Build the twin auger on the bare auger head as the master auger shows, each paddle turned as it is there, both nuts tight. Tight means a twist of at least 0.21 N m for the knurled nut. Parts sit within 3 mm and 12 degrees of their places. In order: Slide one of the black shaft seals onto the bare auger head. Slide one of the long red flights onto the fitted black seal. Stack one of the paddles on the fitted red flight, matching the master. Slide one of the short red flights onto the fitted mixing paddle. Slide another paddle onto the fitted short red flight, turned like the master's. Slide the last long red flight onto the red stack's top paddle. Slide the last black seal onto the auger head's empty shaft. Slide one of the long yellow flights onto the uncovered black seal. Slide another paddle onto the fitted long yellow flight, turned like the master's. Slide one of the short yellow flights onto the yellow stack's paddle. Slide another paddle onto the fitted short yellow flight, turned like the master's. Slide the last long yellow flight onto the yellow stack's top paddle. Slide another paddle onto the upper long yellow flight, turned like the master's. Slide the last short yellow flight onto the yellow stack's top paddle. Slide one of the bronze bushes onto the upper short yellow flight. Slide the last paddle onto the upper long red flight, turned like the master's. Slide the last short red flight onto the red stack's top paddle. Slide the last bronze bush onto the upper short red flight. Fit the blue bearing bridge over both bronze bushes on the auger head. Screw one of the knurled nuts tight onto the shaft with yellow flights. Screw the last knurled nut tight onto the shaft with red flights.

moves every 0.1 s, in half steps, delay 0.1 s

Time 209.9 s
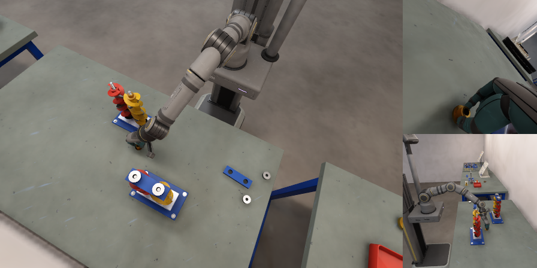C564 R446679315500600500402500520005t513528604i513554605m505536560e519593363

R469388504500484500500m500500497
R456372505500476500500i500496499
R449366507500470500500m500500498
R445364512500468500500m500501498
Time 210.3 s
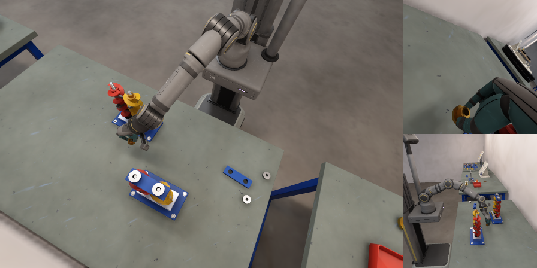C564 R442661316500600500401500512006t513527604i513554605m505536556e518584368

R445364518500466500500m500501499
R452368534500468500500
R460372552500470500500
R480384580500474500500
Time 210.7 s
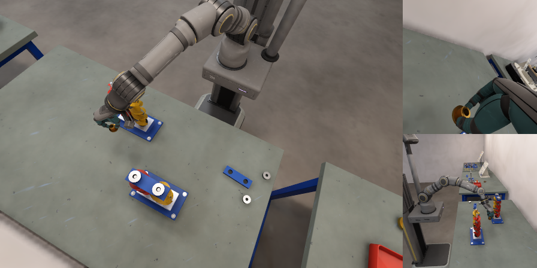C564 R432638319500600500400500492006t513527604i513554605m505537555e514575377

R496400605500476500500e519416594
R510416619500478500500
R517432617501480498500t501506499i501495499
R516462593501484498500t501507498i501493498
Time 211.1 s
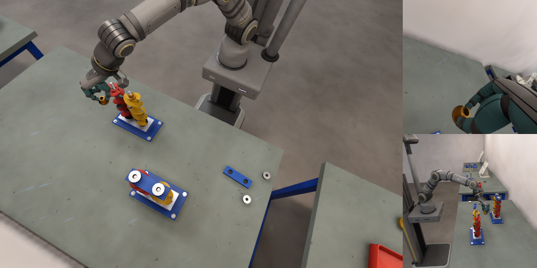C564 R430617338499600500403499475006t513527604i513554605m505537555e518558396

R511492564501490498500t501508498i501492498m500500499
R505510534t501509497i501491497
Rt501505499i501495499
hold
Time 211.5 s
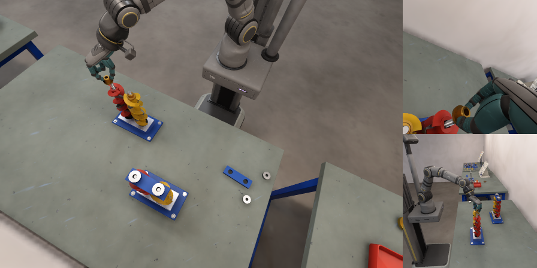C564 R432615348500600500405500469005t513527604i513554605m505537554e521555402

hold
Ri501494499
hold
R500504500
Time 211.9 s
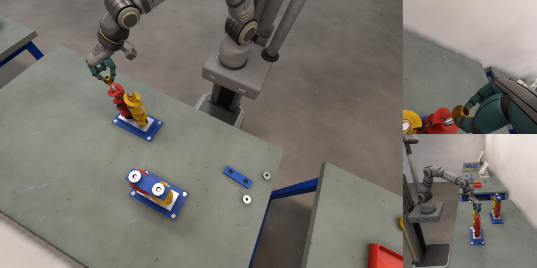C564 R432615349500600500405500469006t513527604i513554605m505537554e521555402

R502508501
R502516501
R503520499500498500500
R501528498
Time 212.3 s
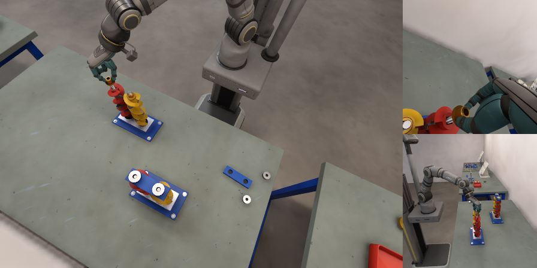C564 R433617349500600500405500469006t513527604i513554605m505537554e521555402

R500530500
R498532499
R500530500
R500522500
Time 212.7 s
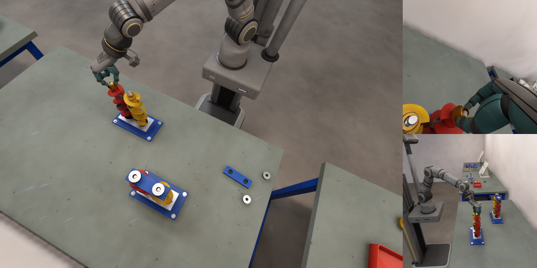C564 R433623349500600500405500468006t513527604i513554605m505537554e520555401

hold
Rt501507498i501493498
hold
Rt501508498
Rt500506499i500495499
Rt500502500i500498500
Rt500499500i500501500
Rt500499500i500501500
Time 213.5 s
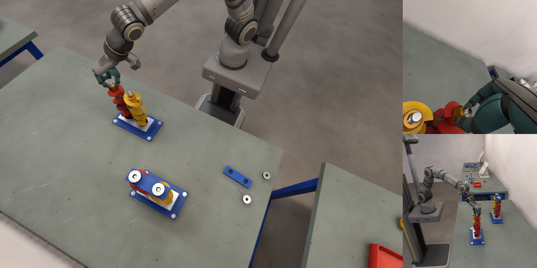C564 R433624349500600500405500468007t513526605i513555606m505537554e520556401

R498498499t500498500i500502500
R498478499t500497500i500502500
R500452500t500493500i500505500m500500501
R500420500i500504500m500499505
R501404498m500499506
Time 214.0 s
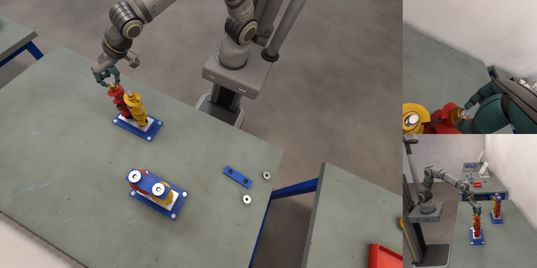C564 R433621349500600500405500469012t513522605i513558605m505537554e520555401

R499410497m500500506
R500430500
R500458500m500500503
hold
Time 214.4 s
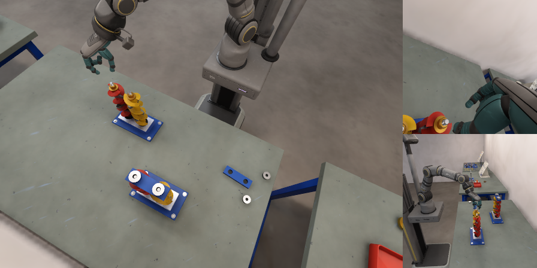C564 R433606349500600500405500468017t513518605i513560605m505537561e522554403

hold
hold
hold
B507493500
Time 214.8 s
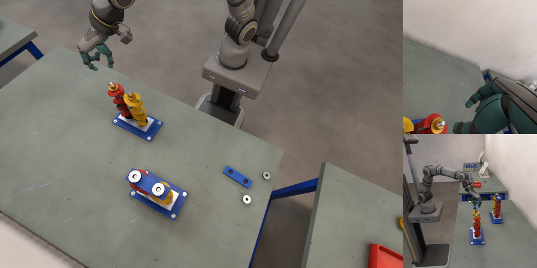C564 R433604349500600500405500468017t513518605i513560606m505536562e522554403

B518482500
B528471500
B532467500
B530470500
